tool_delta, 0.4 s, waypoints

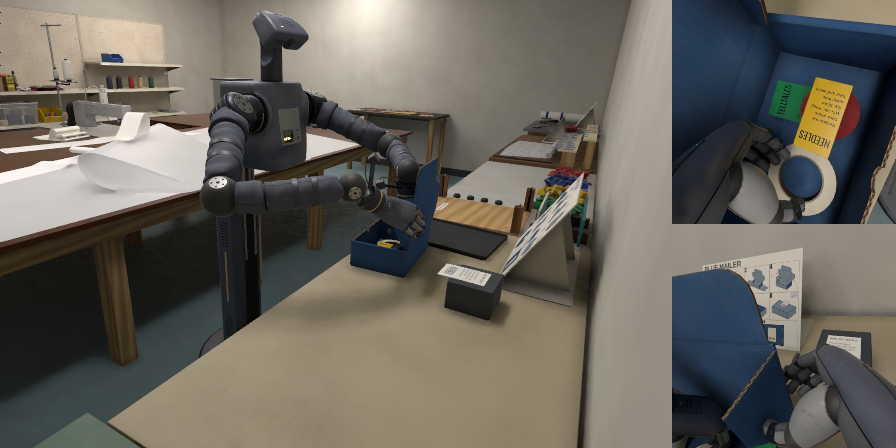R 210 388 1117, 33 67 67, 90 0 -44, 40, tips 15 18 124, 21 73 125, 4 72 126, -13 74 121, -28 74 109. L 207 503 1291, -26 85 46, -41 -53 74, 46, tips 15 -17 124, 21 -77 125, 4 -78 126, -13 -78 122, -28 -80 109. Base. Camera 1347, 1 34 94, 100 -3 0

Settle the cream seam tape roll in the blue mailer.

R509513514500500500491t500500500i500492500m500490500r500494500l500492500 L499497507498500500511t500500500i501483500m500494501l501500500 B500500500
